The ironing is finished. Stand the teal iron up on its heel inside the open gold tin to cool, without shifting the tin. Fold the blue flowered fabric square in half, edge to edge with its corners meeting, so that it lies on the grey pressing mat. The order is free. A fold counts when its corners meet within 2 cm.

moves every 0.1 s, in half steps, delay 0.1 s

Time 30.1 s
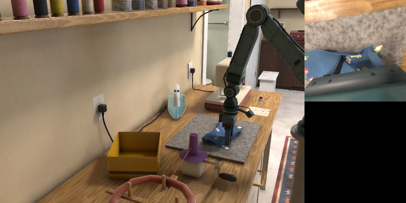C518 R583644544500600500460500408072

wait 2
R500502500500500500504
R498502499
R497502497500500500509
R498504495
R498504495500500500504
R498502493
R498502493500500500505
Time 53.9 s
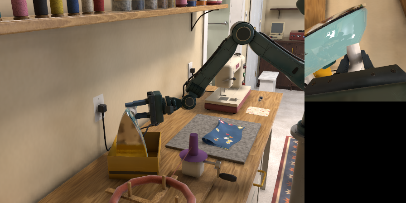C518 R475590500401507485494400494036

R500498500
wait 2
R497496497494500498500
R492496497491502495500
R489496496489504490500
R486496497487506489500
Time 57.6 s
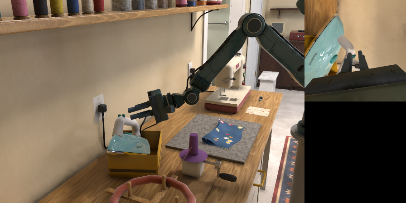C518 R478593498403526495476405481028

R498520489540500495500
R497518486540500495508
R498518487540500495500
R498518489540500495506
R498516489536500494500
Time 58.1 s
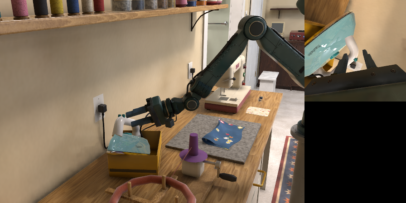C518 R478597495404529504473418450051

R498514489532500494500
R498510493524502498500
R499508496516502497500
R499504497509500499500
R501500498503500499505
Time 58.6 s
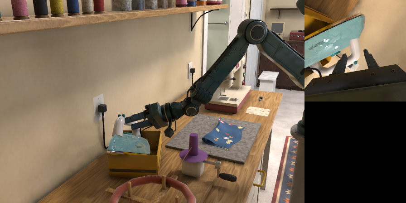C518 R478600494406531511470431434051

hold
R500498500500500500500
hold
R500500500500500500497
R500500500
hold
R500500500500500500507
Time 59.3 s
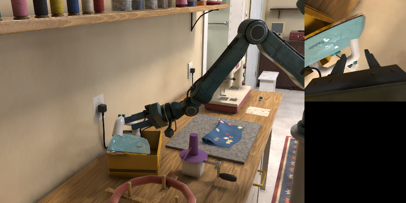C518 R478600493406531511470432433056

hold
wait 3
R500502500
hold
hold
hold
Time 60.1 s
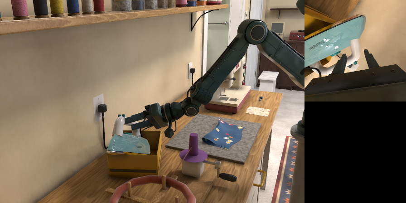C518 R478600493406531511470432433053

R487504502497498501503
R471508502497498503496
R457514506497498503500
R451516506497500501500
R451516506
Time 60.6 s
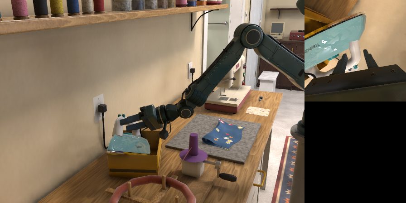C518 R472602494405530510471430434049

R456514505
R464512504
R471510502
R483506500
hold
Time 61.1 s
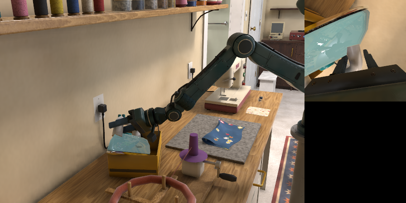C518 R463605495405530510471430435049

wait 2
R500502500500500500460
R500502500500500500460
R500502500500500500460
R498500499500500500460
R499500502500500500490
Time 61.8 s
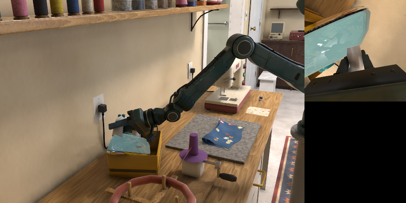C518 R462605495405530510471430435035

R499500502500500500490
R499500502500500500490
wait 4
R504488499497498501500
R510478495495496502500
R517468489490494505500
R518460481487492508500
R523458478486490510500
R527462478486490510500
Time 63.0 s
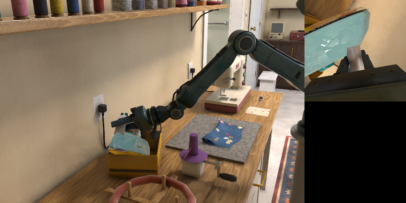C518 R465602493404528504475425439036

R528466482484490509500
R527470489481490510500
R525474496481490510500
R525478501481490510500
R522478504480492510500
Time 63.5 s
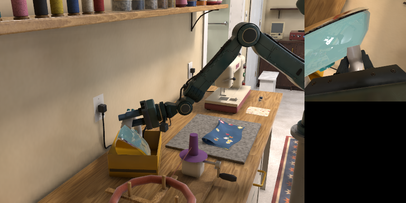C518 R471596489402520492487414450035

R518480509478494507500
R511482510481496506500
R509486510483498505500
R507490509486498503500
R506490506489498502500
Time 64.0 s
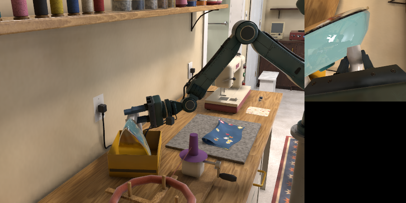C518 R475592491402512485494407465035

hold
R500494500497500503500
hold
hold
hold
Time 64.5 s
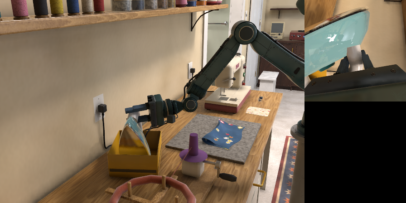C518 R476592492402510484495405469035

hold
hold
R500492500
hold
hold
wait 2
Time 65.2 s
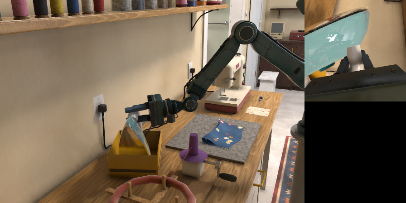C518 R476591492402510484495405469035

R500496500496498499500
R499496497493496495500
R498496493492494493500
R498496489491496495500
R499498485492498497500
R500496483494498500500
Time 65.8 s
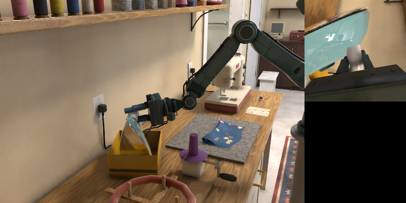C518 R476591491403513481493404472035

R500496487494498500500
R502496494491500501500
R502496505487500502500
R503496516483500500500
R502496524481500500500
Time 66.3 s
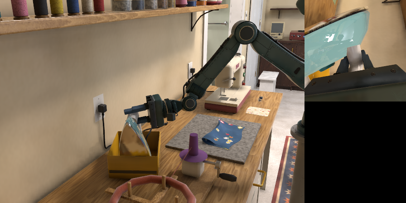C518 R476592489403512479493403478035

R502496524480500501500
R501498522482500502500
R501498520482500502500
R501498515482500502500
R501498515482500502500
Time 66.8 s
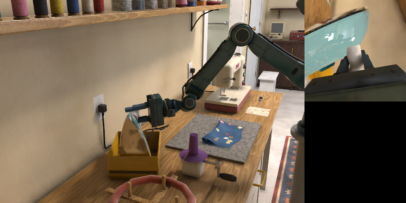C518 R476592494403509478493401491035

R500498513485500501500
R501498509487500500500
R502496505491500501500
hold
R500496500496500501500
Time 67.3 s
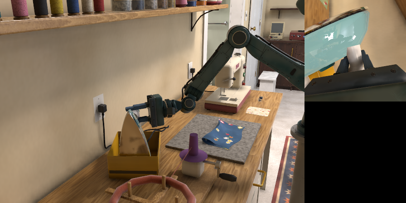C518 R476592497403506477494400501035

hold
hold
hold
R499500504494500500500
R497504509490500498500
R495504513489500496500
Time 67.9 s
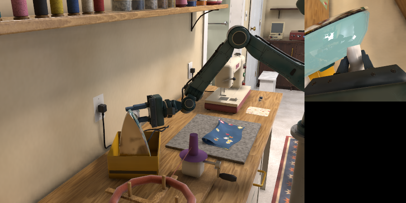C518 R476593497403506477494400501035

R493500514489500496500
R490498516489502494500
R489498517487502495500
R491498518487502495500
R491498518487500495500
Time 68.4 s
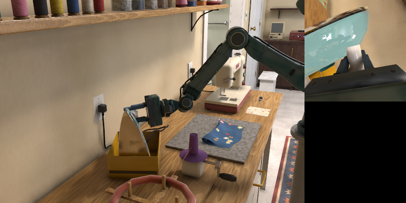C518 R474594500403508477490401508035

R493498514487500495500
R495498513489500496500
R497498508
hold
R500496500494500500500
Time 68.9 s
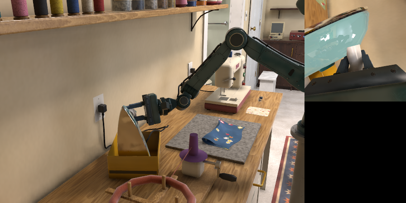C518 R472595504403510477486402514035

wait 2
R499500504492500499500
R498502506491500497500
R496504511489500496500
R496504511489500496500
R495504515487500495500
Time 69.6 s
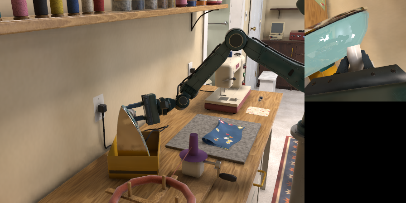C518 R471595505403511477485403517036

R493504512487500495500
R493506512487500495500
R496504511489500496500
hold
R501502503
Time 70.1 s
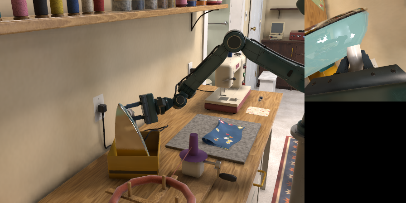C518 R470596508404512476482404523036

hold
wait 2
R497502501495498496500
R492504504493498495500
R490504505491498495500
R492504505491498495500
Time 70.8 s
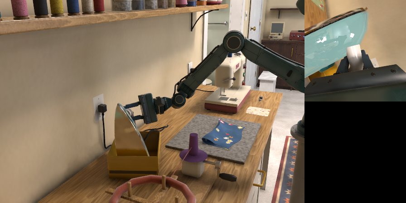C518 R469597509404513475481405525036

R492504505491498495500
R490504505491498495500
R490502505491498495500
R492502504493498495500
R495500502
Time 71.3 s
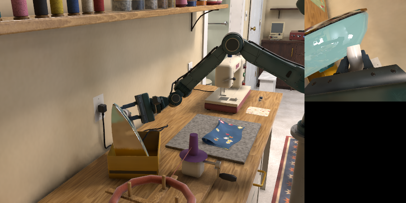C518 R466598510405516473476407527036

hold
hold
hold
R510494497495498502500
R516492497495498509500
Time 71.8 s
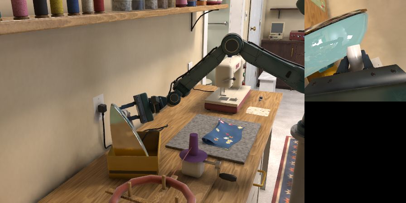C518 R465598510405517473475407528036

R525490496496498511500
R527488497497498514500
R529488498497498514500
R527490501497498514500
R526492503497498514500
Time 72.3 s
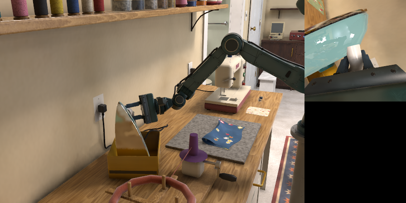C518 R470596510404508472484405527036

R526492505497498514500
R525492507498500512500
R522494510498500510500
R516496514500500506500
R510496519
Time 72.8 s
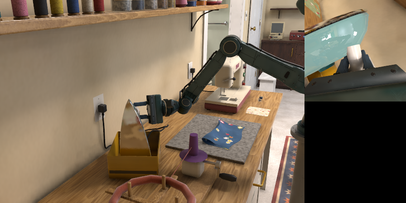C518 R476594511404497471495404527036

R506496519
R504496518502498501500
R502496513
hold
hold
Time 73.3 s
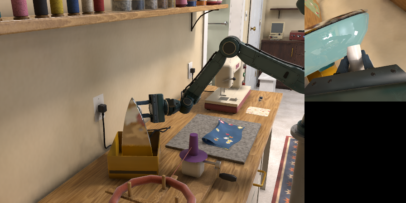C518 R478594514405496471496404527035

R503498499499500504500
R506500494
R507504492501498504500
R505506493
hold
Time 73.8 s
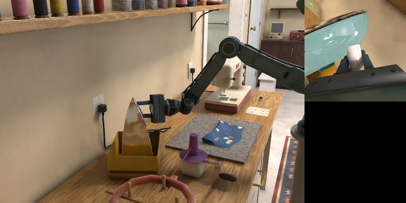C518 R479594514405494470498404526035

hold
hold
R503508499497500501500
R505510498
R507514498497500503500
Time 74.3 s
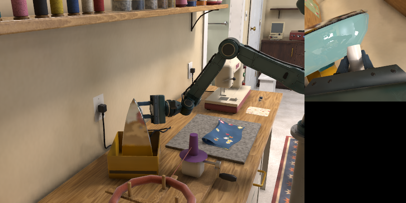C518 R479595513405493470499403526036

R507516498
R507520498497500501500
R506522496
hold
hold
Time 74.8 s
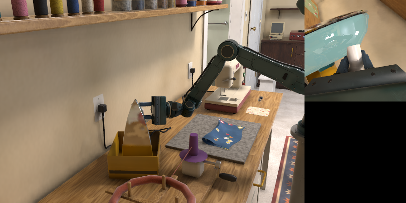C518 R480595514405490471502404527035

R499512491501498498500
R495502485503498497500
R490494480506498496500
R489488477506498494500
R489484473508498496500
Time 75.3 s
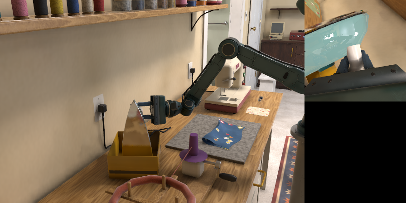C518 R479594511405494469499402522035

R490480469508498496500
R492480463505500498500
R495480460
R496486469
R497490480489498500500
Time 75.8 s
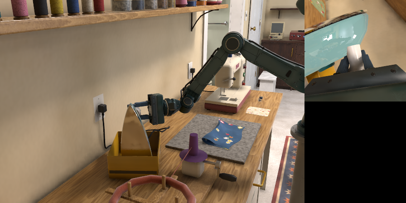C518 R477593504405499469496401514036

R496494494489498500500
R496496499487498500500
R495500502490500498500
R492502504491500497500
R491506501493500495500
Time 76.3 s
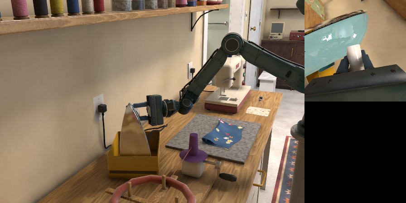C518 R476593501405499468495402519036

R490506503493500495500
R489504500494500494500
R485500501492500493500
R485500501495500492500
R487500502494500494500
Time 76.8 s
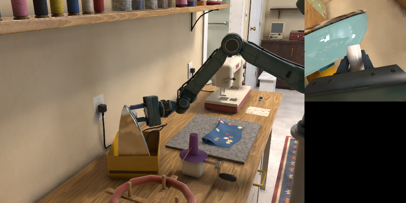C518 R473595502405503468490402520036

hold
R497496501494500498500
hold
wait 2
R497500501494500498500
R496504501
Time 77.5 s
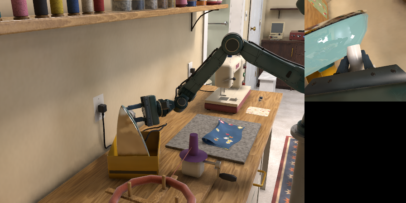C518 R471595502405506468487403520036

R491506501493502495500
R489504500494502494500
R489506500495500492500
R489506500495500492500
R489506500495500492500
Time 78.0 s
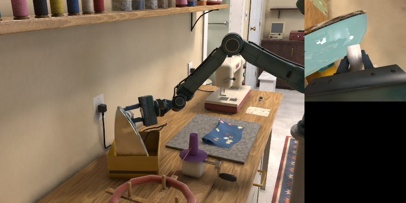C518 R469596502406510469483404521036

R490506498
R494504500495500496500
hold
hold
hold
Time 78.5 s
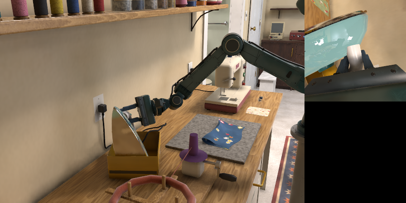C518 R467597503406513469479405522036

R503500499
R503498499497498501500
R504496499
R504498501503500503514
R502498501504500501504
R501498503502500501500
hold
